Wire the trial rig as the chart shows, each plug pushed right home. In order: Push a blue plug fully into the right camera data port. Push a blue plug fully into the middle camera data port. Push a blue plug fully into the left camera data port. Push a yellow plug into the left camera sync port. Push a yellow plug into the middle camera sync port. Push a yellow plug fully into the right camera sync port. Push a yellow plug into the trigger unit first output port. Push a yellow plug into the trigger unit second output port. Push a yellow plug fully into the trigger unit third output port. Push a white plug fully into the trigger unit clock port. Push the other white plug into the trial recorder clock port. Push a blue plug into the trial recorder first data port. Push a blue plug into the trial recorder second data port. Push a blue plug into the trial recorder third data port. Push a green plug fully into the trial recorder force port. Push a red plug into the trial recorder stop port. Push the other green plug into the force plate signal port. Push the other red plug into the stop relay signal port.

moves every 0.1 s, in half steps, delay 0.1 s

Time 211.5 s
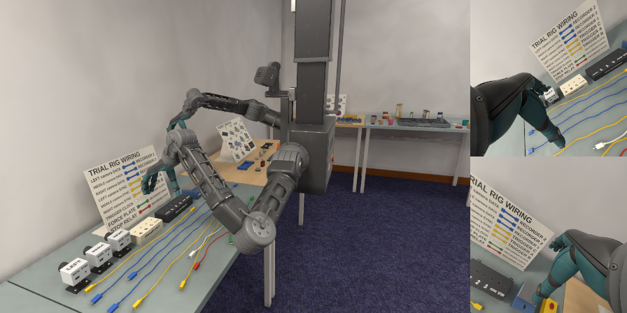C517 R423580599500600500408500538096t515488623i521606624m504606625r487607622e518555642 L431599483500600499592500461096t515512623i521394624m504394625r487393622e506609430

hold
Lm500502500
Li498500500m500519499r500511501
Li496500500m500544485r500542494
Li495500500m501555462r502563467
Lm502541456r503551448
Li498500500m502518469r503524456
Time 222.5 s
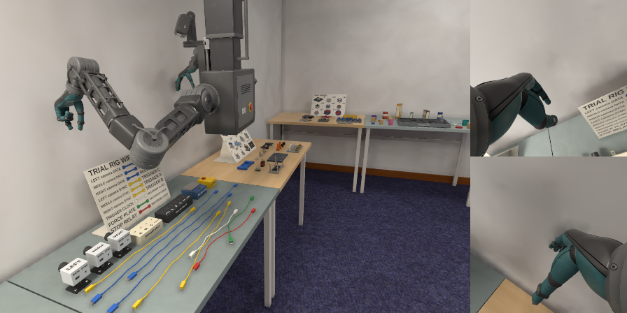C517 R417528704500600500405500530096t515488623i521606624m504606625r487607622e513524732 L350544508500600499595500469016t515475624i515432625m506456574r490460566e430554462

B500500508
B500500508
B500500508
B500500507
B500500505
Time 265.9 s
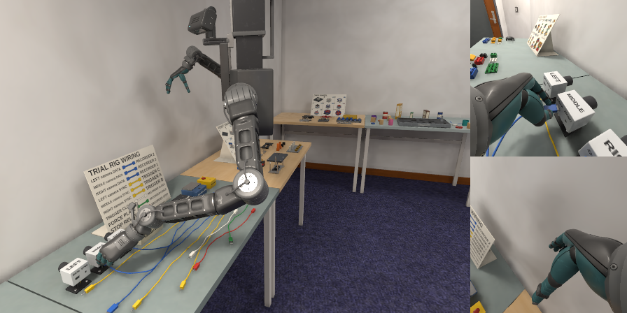C517 R413528669500600500400500502096t515488623i521606624m504606625r487607622e497523723 L380650462447579530551501586000t511461621i515436625m506455562r490457555e506588462

hold
hold
Lt509469483i509541478
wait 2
L489502522504496501500
L490502524504490501500
L490504524502488502500
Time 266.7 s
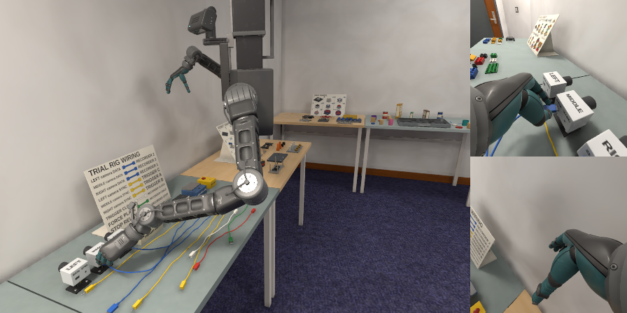C517 R414528669500600500400500502096t515488623i521606624m504606625r487607622e497523723 L380650462447579529550501587000t510460621i515436625m506455562r490457555e505589463

L490504524502486502500e496524528
L491504523502486500500
L491502523502486500500t511472485i509543477
L491502521502492502500
hold
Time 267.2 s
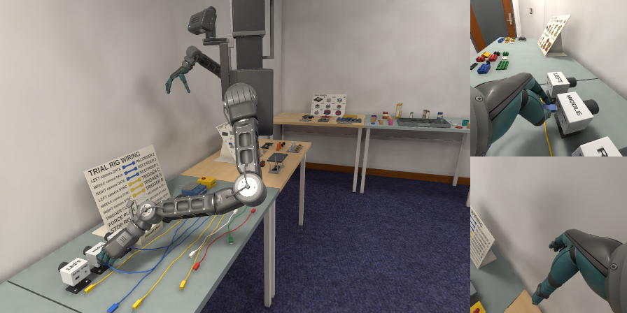C517 R413528669500600500400500502096t515488623i521606624m504606625r487607622e497524723 L380650463443580522537501593000t508458620i515434625m506455562r490457555e505594469

hold
hold
hold
L496502509502502500500t506485494i504524492
L500500502500500500500t499500500i500501500
L500500500t500502500i500498500
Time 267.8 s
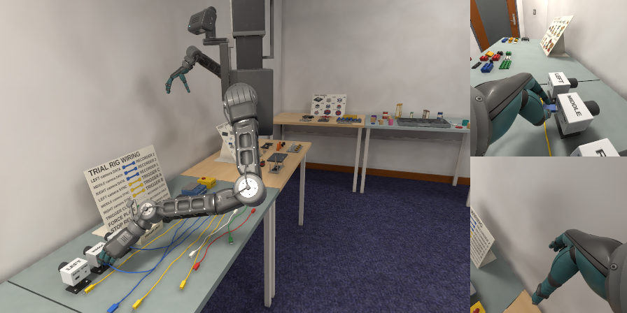C517 R413528669500600500400500502096t515488623i521606624m504606625r487607622e497524723 L380650463443579521535501594000t508459620i515434626m506455562r490457555e506594470

L502502500i500498500
L507504495
L512504491
L518504486
L520506484
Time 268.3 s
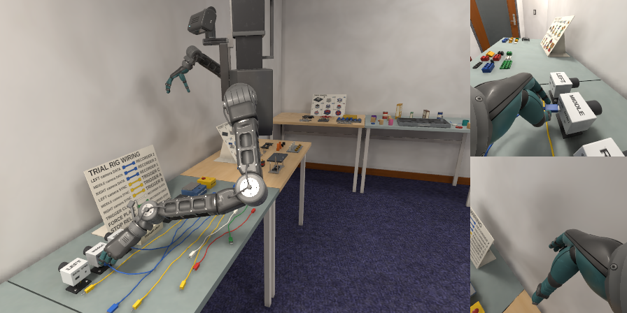C517 R413528669500600500400500502096t515488623i521606624m504606625r487607622e497524723 L382651462442579520535502593002t508461620i515431626m506455562r490457555e507594469

L518506486i500501499
L512504491t500501500i500502499m500500501r500500501
Lt503506502i500503500m500501505r500502505
Lt504508503m500501506r500501505
Lt505508503i500502500r500501505
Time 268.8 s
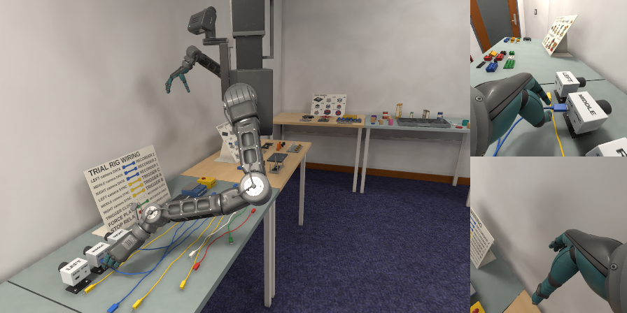C517 R413528669500600500400500502096t515488623i521606624m504606625r487607622e497524723 L385652460443579520535501594004t510464621i515433625m506456565r490458558e510593468

Lr500501505
Lt502503501m500500502r500501505
Lt501502501i500501500m500500502r500501504
Lm500500502
L500502498t501496500i501505500m500499505
L499504494t501495500
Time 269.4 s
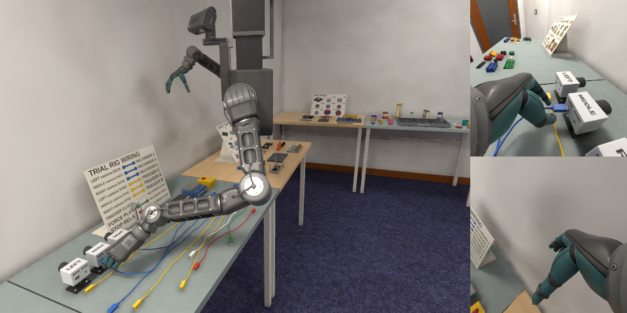C517 R413528669500600500400500502096t515488623i521606624m504606625r487607622e497524723 L385652460443579520535502594010t514471624i515434625m506457570r490459566e510593468

L497506493i500505500
Lt500496500i500505500
Lt500496500i500505500
L500500502t500496500i501505500
L499498506t501500500i500503500
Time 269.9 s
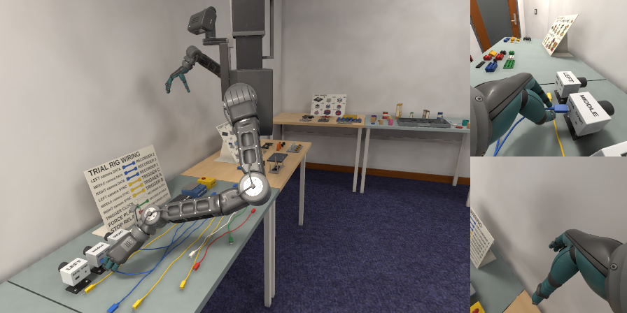C517 R413528669500600500400500502096t515488623i521606624m504606625r487607622e497524723 L385652459443579520535502594001t515465624i516442626m506456574r490460566e510593468

L498496516t501494498i501507498r500500499
L497496522t501491497i501510496m500500497r500500497
L491500521t502489497i502512496
L483502519t502489497i502512496m500500497r500500497
L479502520t502487496i502514495m500500497r500500497
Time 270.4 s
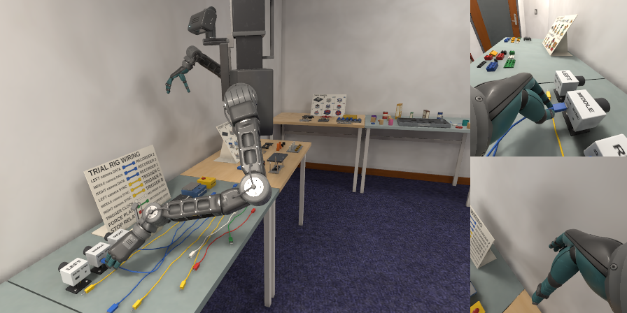C517 R413528669500600500400500502096t515488623i521606624m504606625r487607622e497524723 L385652461443580520535502594000t514462624i516444625m506456572r490460564e510594470

L477498521t503486495i503517493m500500497
L475496521t503485494i503519492m500500497r500500497
L475496521t504484494i504520492m500500497
Lm500500497r500499497
L478492516m500500497r500499497e493498496
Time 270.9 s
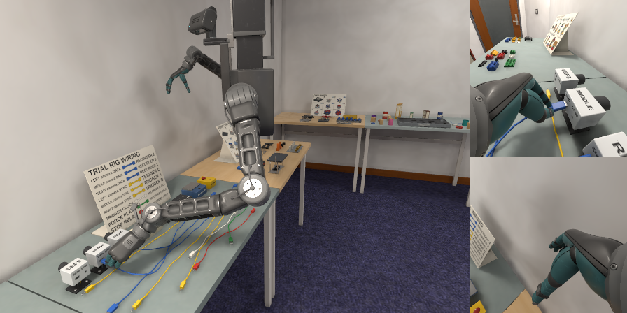C517 R414529669500600500400500502096t515488623i521606624m504606625r487607622e497524723 L385653462444580519534502594000t513459623i516443626m506456568r490459559e508595471

L481486512e498494489
L488488508m500500497r500499498e505492489
L493488505e506492491
L493492503e504494493
Le501496494
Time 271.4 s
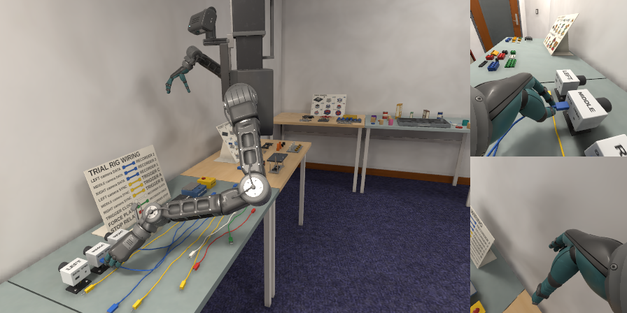C517 R414528669500600500400500502096t515488623i521606624m504606625r487607622e497524723 L385652461443580519534501594000t518459624i524445626m506456563r490458556e510594469

hold
L492494506
hold
hold
Lm500499500r500499500
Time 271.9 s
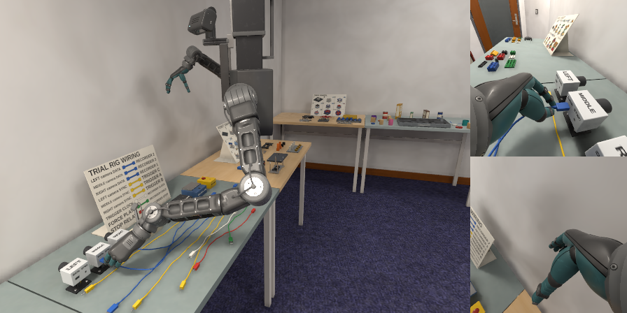C517 R413528669500600500400500502096t515488623i521606624m504606625r487607622e497524723 L385652460443580520534501594000t515458623i525446626m506456563r490458556e510593469

hold
L497498503t501494497i494511495m500500503r500500502
L500500500500500500500t500508500i492497498m500501506r500501505
Lt501518502i493487500m500502509r500503509
L503498497t502519502i496483501m500501508
L507484497i497486501m500501504r500501505
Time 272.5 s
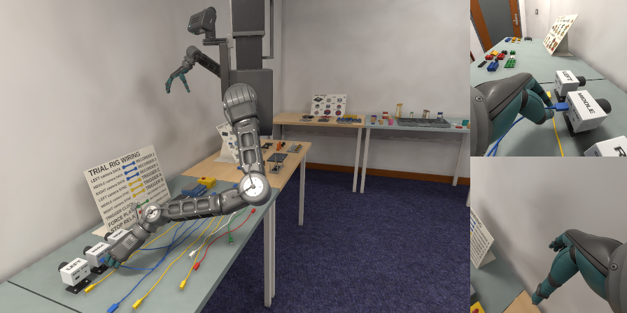C517 R413528669500600500400500502096t515488623i521606624m504606625r487607622e497524723 L385652460443580520534501594000t514464623i517443624m506456568r490459561e510593469

L509466496t500505500i498494500m500500502
L515444495i500499500m500500502r500500501
L520432492500498500500e525468471
L525438489500488500500e524480485
L525454487500476502500t500499500e519502508
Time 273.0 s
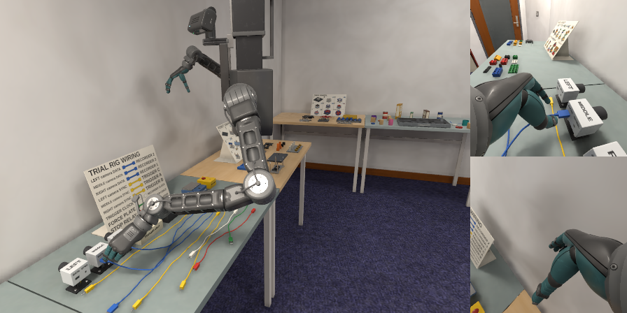C517 R413528669500600500400500502096t515488623i521606624m504606625r487607622e497524723 L388642459443580519534502594018t515477624i515430626m506457574r490460566e514589465

L523476489500466502500
L520494486500462502500
L516504485500462500500
L516506485498462500500
L516504483498462500500
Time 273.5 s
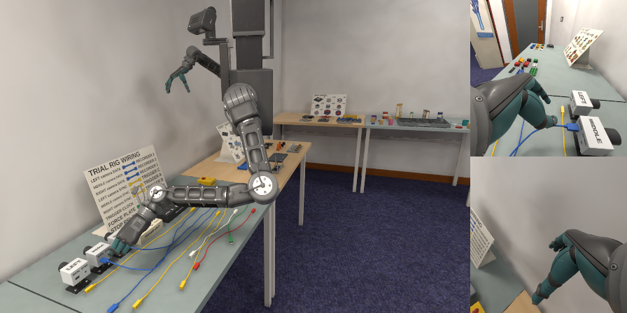C517 R413528669500600500400500502096t515488623i521606624m504606625r487607622e497524723 L394636455439579503507502600017t515476624i515430626m506457574r490460566e516594472

L518504484498462502500e482526535
L519504480498462502500e481522530
L519504480498462502500e476520532
L519504478500462500500e474520531
L519504480500462500500e473518531
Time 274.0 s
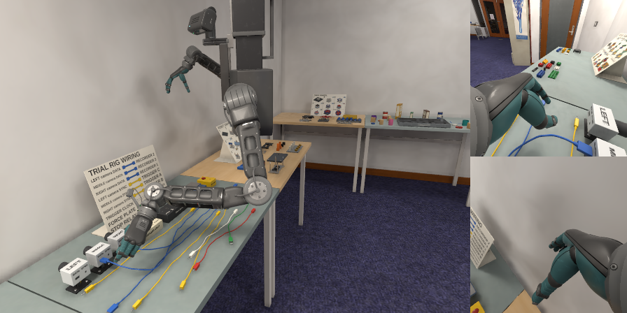C517 R413528669500600500400500502096t515488623i521606624m504606625r487607622e497524723 L398637449441578481474503596017t515476624i515430626m506457575r490460566e511600481

L519504478498460502500e469516528
L519502480498460502500
L519506480500462500500
L517508479500462500500
L517514479498462502500
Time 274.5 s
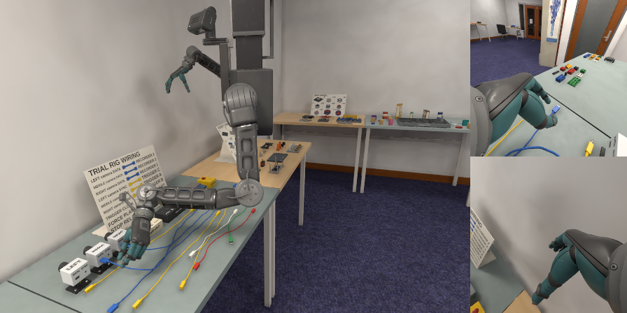C517 R413528669500600500400500502096t515488623i521606624m504606625r487607622e497524723 L403637443449578462443503582017t515476624i515430626m506457575r490460566e504604488

L515518481498462502500
L513526480500462500500
L506534481500464500500
L496546483500474500500
L487554485500486500500
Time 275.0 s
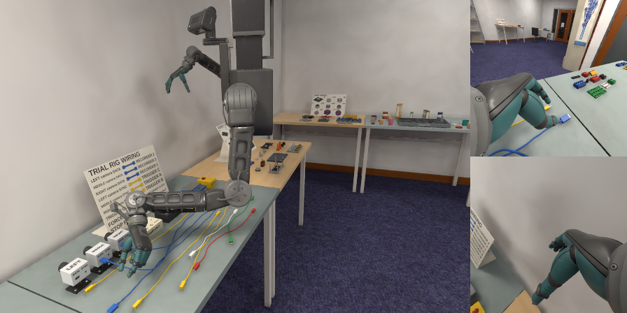C517 R413528669500600500400500502096t515488623i521606624m504606625r487607622e497524723 L407643437464577447420503560017t515476624i515430626m506457575r490460566e493606494

L484548488e470496497
L488534491
L493516494
L498506500500500500500
hold
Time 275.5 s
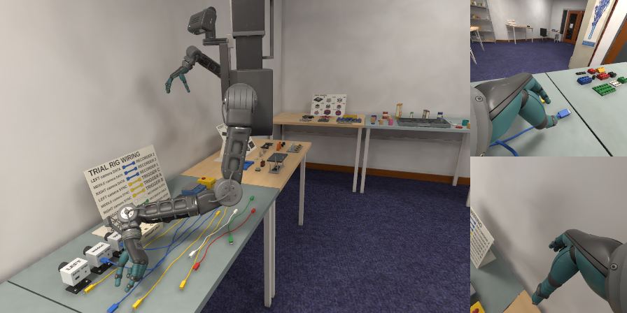C517 R413528669500600500400500502096t515488623i521606624m504606625r487607622e497524723 L404653434467577445416503555017t515476624i515430626m506457575r490460566e486606494

hold
hold
L494504488
L488510479
L483516467500502500500
L483522465
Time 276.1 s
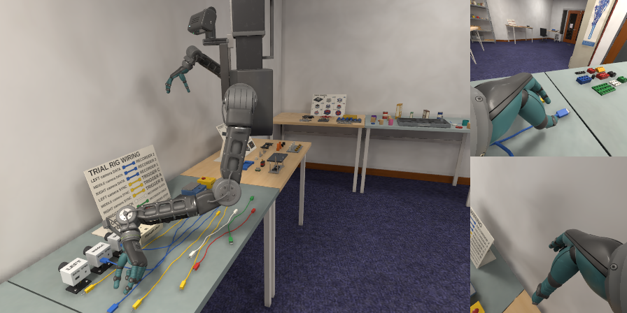C517 R413528669500600500400500502096t515488623i521606624m504606625r487607622e497524723 L403654432467577445416503555017t515476624i515430626m506457575r490460566e484605494

L487528468
L489532477
L492530488
L497524495
hold
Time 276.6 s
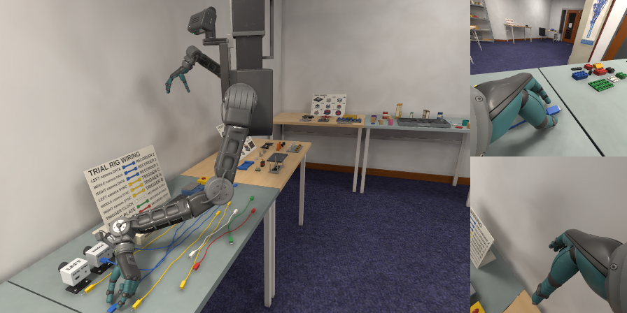C517 R413528669500600500400500502096t515488623i521606624m504606625r487607622e497524723 L399661425467577445417504555017t515476624i515430626m506457575r490460566e477603492

hold
L502504500t499501500
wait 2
Lt499497501i500506500
hold
Lt499496500i500506500
Lt499494500i500506500
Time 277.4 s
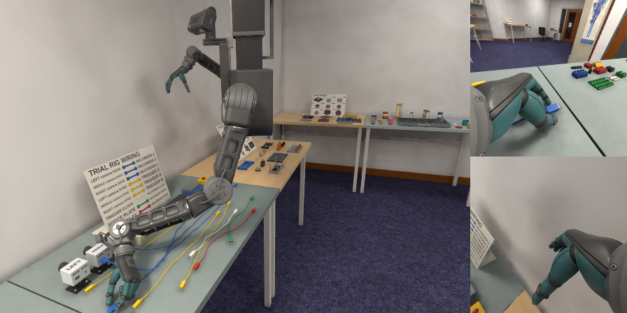C517 R413528669500600500400500502096t515488623i521606624m504606625r487607622e497524723 L399662425466576445417503555014t516474625i515434626m506457575r490460566e477603492

Lt499494500i500506500
Lt498494500i500506500
Lt498493499i501507499
Li501505498
Lt499487496i502511496m500500498r500500498
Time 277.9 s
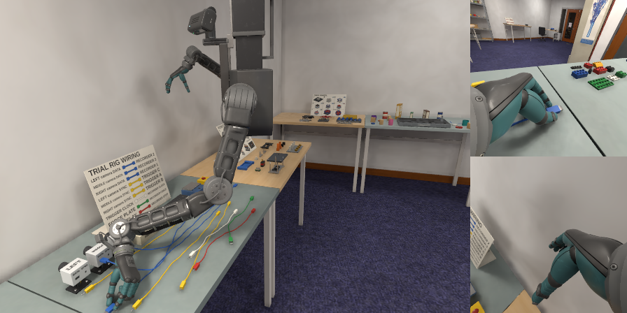C517 R413528669500600500400500502096t515488623i521606624m504606625r487607622e497524723 L399662425466576445417503555006t517470625i515441626m506457575r490460566e477603492

Lt500480493i503517493m500500497r500500497
Lt500479492i503518493m500500497
Li503519493m500500497r500500497
Lm500500497r500500497
Lm500500497
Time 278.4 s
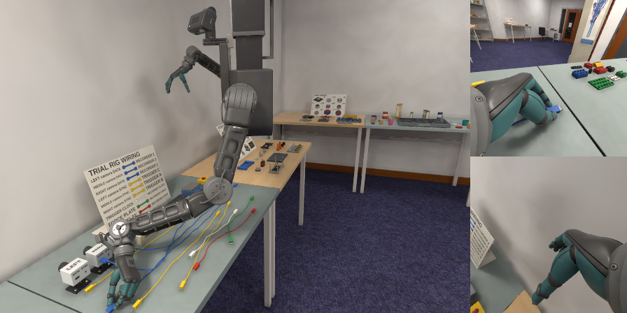C517 R413528669500600500400500502096t515488623i521606624m504606625r487607622e497524723 L399662425466576445417503555004t517468624i516441626m506457571r490460563e477603492

Lm500500497r500500497
L502500500
L504486501m500500497r500499497
L506466499500502500500t500483495i503517494m500500497
L505446497500508502500t500489497i502512496m500500497r500499498
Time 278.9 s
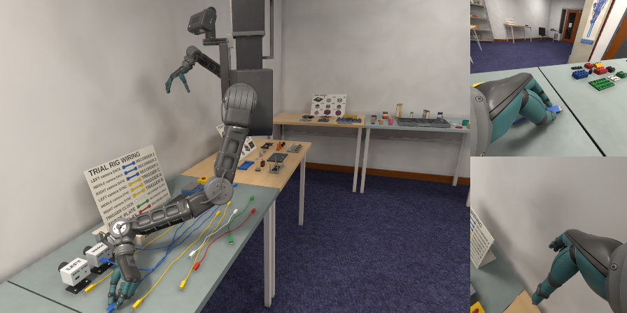C517 R413528669500600500400500502096t515488623i521606624m504606625r487607622e497524723 L400660425467577445417503555004t516467624i516441626m507456567r490459558e477603492

L503440495500516502500t501491498i502511497m500500497r500499499
L500452498500526500500i502510497m500499498r500499499e553502475
L494468501500534500500r500498499
L489478502498540500500
L489482504498540500500
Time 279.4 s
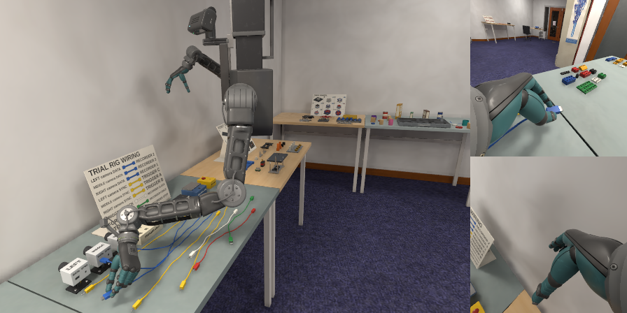C517 R413528669500600500400500502096t515488623i521606624m504606625r487607622e497524723 L399649425456577453430503571005t516468625i516441626m507455563r490457556e489604487

L488488506500540500500
L487490505500540502500
L485492505500540502500e542484467
L485496505500540500500e537480463
L482498506500538500500e533480464
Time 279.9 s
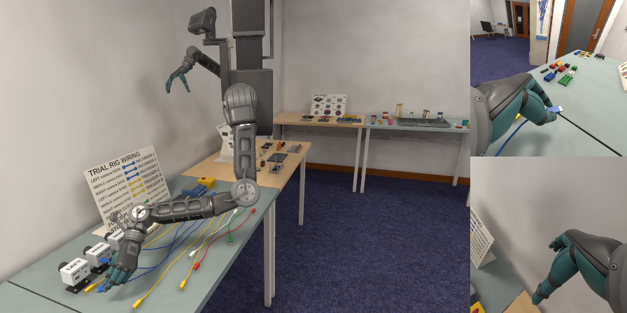C517 R413528669500600500400500502096t515488623i521606624m504606625r487607622e497524723 L396647428443576471458504591005t516468625i516441626m507455563r490457555e501601481

L482498506500538500500t502488497i501512496
L482496506502540500500t502490497i501510496
L482494506502540502500t502489497i501511496
L482496506500540502500t502487496i502512496
L482498508500540500500t501489497i502510497
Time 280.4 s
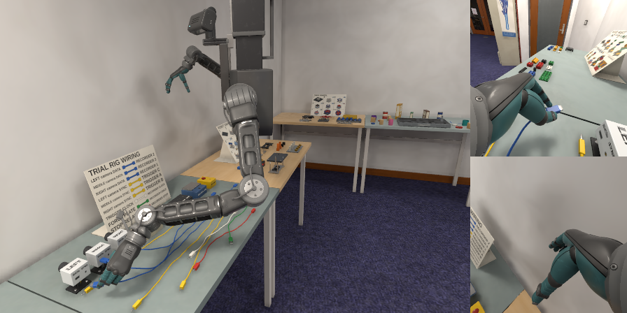C517 R413528669500600500400500502096t515488623i521606624m504606625r487607622e497524723 L391646430436576492491503600005t517468625i516441626m507455563r490456555e508596472

L480498506500540500500t501487496i502512496e509460453
L481500504500540500500t500485496i502515495e503456451
L480504506500540500500t501484495i503516494e499456452
L480506506500538500500t501482494i503518493e492456453
L478506507502538502500t501480493i503520492e482454453
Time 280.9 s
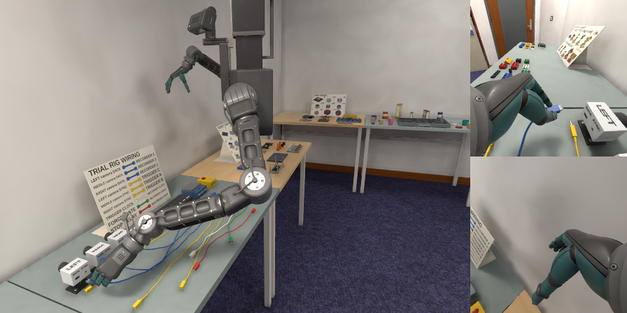C517 R413528669500600500400500502096t515488623i521606624m504606625r487607622e497524723 L386647433437577514526503597005t517468625i516441626m507455563r490456555e510587461

L473508508502536500500
L462512514500528500500
L450512519500518500500
L454512520t501483495i503517494m500499499
L468510515t501481494i503519493
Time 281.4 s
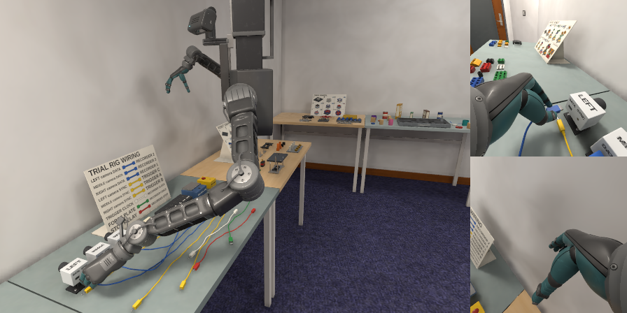C517 R413528669500600500400500502096t515488623i521606624m504606625r487607622e497524723 L378650437442576529548503588004t517468625i516441626m507455563r490456555e502579454

L484506507t500487496i502513495
Lt500491498i502510497
hold
Lt500491497
Lt500490497
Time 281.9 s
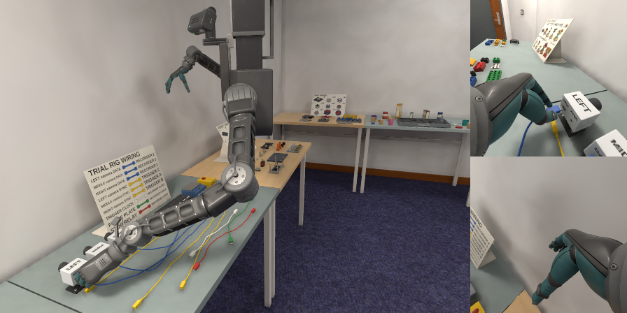C517 R413528669500600500400500502096t515488623i521606624m504606625r487607622e497524723 L374651438442576529548503588006t517468625i516441626m507454562r490456555e498581455

L500500500
hold
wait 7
L500500500498500500500
L500500502493500494500
L497500503490500490500
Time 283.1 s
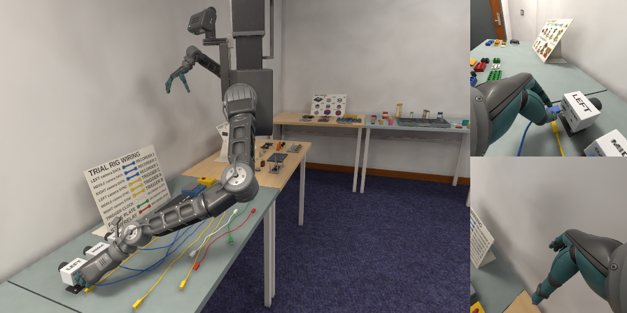C517 R413528669500600500400500502096t515488623i521606624m504606625r487607622e497524723 L374651438443577528548504588006t517468625i516441626m507454562r490456555e498581455

L493500505492500492500
L491500504
L493502505
L493500505
hold
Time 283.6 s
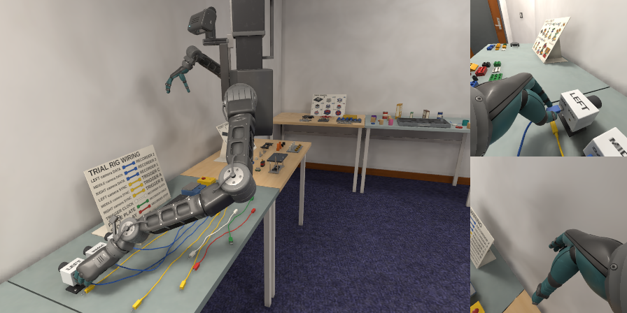C517 R413528669500600500400500502096t515488623i521606624m504606625r487607622e497524723 L373651439446581525548506587006t517468625i516441626m507454562r490456555e496581456

hold
L498500502t502488497i502512496
Lt502486496i502514495
Lt502485495i502516494
Lt502483494i502517493
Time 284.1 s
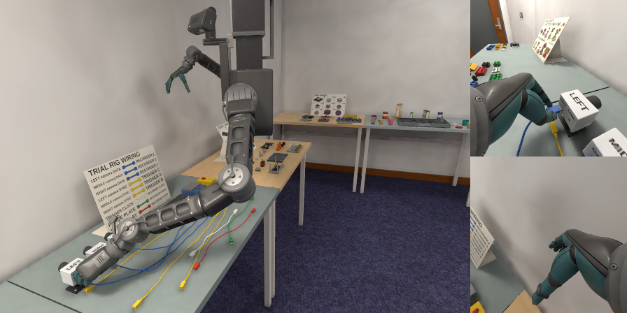C517 R413528669500600500400500502096t515488623i521606624m504606625r487607622e497524723 L373651439446581525548506587005t517468625i516441626m507454562r490456555e495581456

Lt502481494i503519493
Lt503480493i504519492
hold
L497500503500498498500t504470487i506529485m500501501r500501501
L497502505498496498500t505459479i506539475
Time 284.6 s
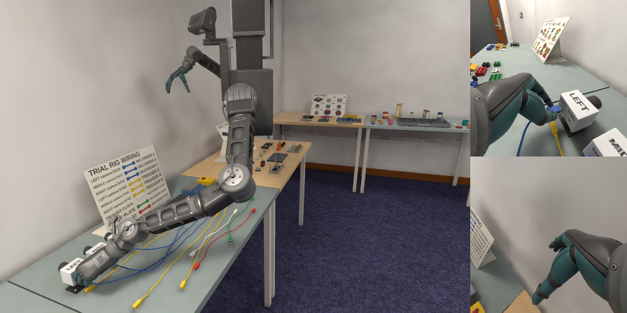C517 R413528669500600500400500502096t515488623i521606624m504606625r487607622e497524723 L373651439446581524548506588005t518468625i519442626m507454562r490457556e495581456

L496502509498492498500t505459478i507540475
L493502511498490500500t505458478
L491500512500488500500t505459478r500499499
L489502514500486500500
L487500513500488500500
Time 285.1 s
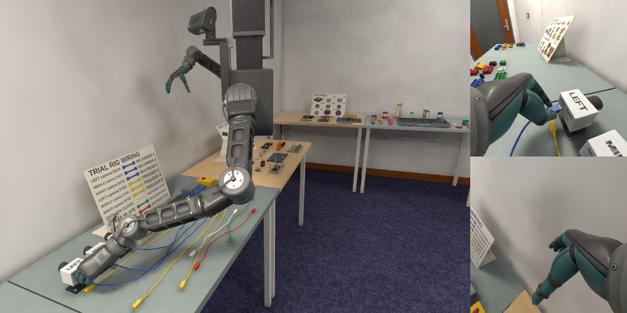C517 R413528669500600500400500502096t515488623i521606624m504606625r487607622e497524723 L373651440446582519541506591003t517466624i516442625m507455563r490457556e495585459

L484502515502492500500
L485500513502496502500
L483502512
L481500512
Lt507462480m500500499
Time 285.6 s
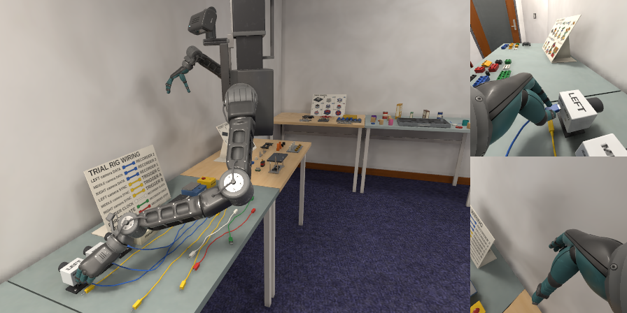C517 R414528669500600500400500502096t515488623i521606624m504606625r487607622e497524723 L372652441445582516535506593002t516465624i516440626m507455563r490456555e494588462

L481500512
hold
Lt505461478i509541475
hold
hold
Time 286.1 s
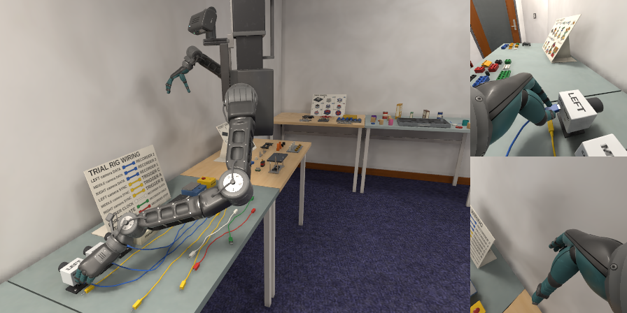C517 R414528669500600500400500502096t515488623i521606624m504606625r487607622e497524723 L372652441445582516535506593002t515465623i515440626m507455562r490456555e494588462

hold
Lt507463480i509543474
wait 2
L481496510
L479492510
hold
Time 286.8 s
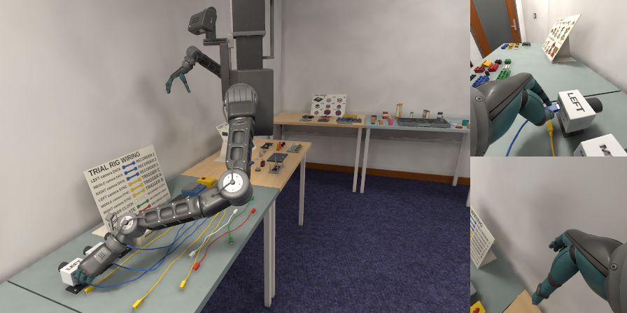C517 R414528669500600500400500502096t515488623i521606624m504606625r487607622e497524723 L371652441445582516535506593001t513463623i515439626m507455562r490456555e493588462

L478496514
Lt512465481i510545473
hold
hold
hold
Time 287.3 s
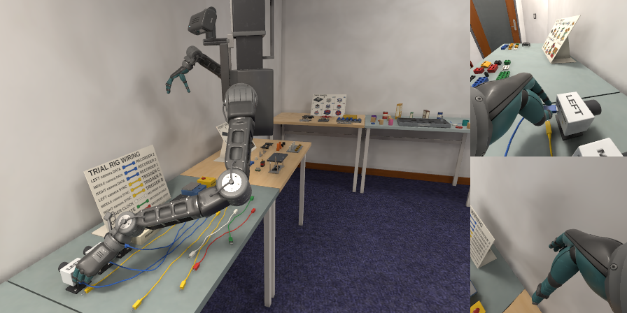C517 R414528669500600500400500502096t515488623i521606624m504606625r487607622e497524723 L370651441445582516535506593000t510461622i515437626m507455562r490456555e493588462

hold
L492500506500500500500t507482493i505526490
L500500502t500501500i500501500
L500502502t500502500i500498500
L502502500t500503500i500496500
L507504497t500504500i500497499e504492493
L512504492t500503500e509490490
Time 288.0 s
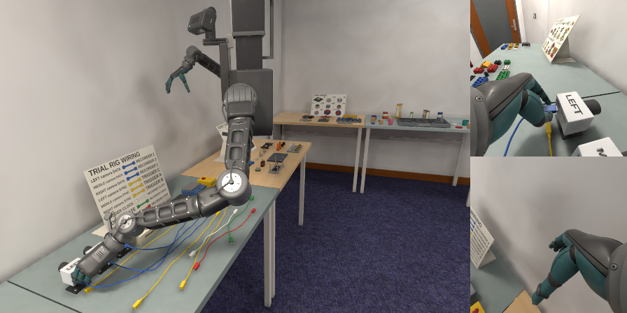C517 R413528669500600500400500502096t515488623i521606624m504606625r487607622e497524723 L370651441445582516535506593005t510464622i515434626m507455562r490456555e493588462

L517504488
L519504488t502502501i500501500m500501504r500502503
L519504490t504503502i500502500m500502507r500501505
L512502492t504503502m499501509r500501505
Lt503502501i500502500r500501506
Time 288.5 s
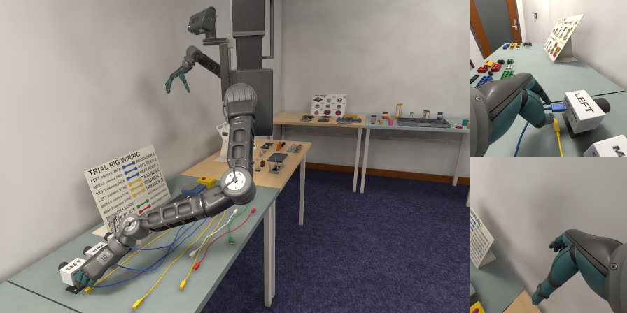C517 R413528669500600500400500502096t515488623i521606624m504606625r487607622e497524723 L375652439445582516535506593009t512469623i515433626m507457567r490458559e496586460

L502500498m500499504r500501505
L500500500t501501500m500500502r500501504
Lt501501500m500500502
Lr500501501
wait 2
L500502498t500496500i500507499
L498502498
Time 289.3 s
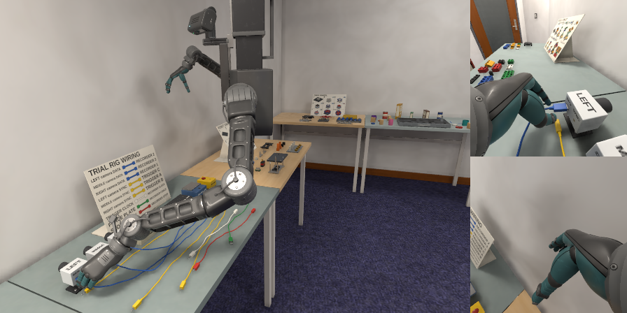C517 R413528669500600500400500502096t515488623i521606624m504606625r487607622e497524723 L375652438445582516535506593010t515471624i515435626m506457574r490460566e497586460

L498502498t500496500i501506500
Lt500496500i500504500
L498502500i500504500
L498500502t500496500i500505500
L498500510t501500500i500501500
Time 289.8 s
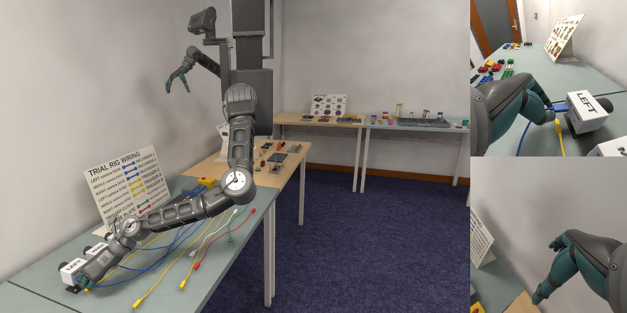C517 R413528669500600500400500502096t515488623i521606624m504606625r487607622e497524723 L375652438445582516535506593001t515466624i516443626m506457574r490460566e496586460

L496498516t501493498i501507497
L492500519t502488496i502513495m500500497r500500497
L485500519t502483494i503518493
L479500520t502484494i503519493m500500497r500500497
L476500523t503484494m500500497r500500497
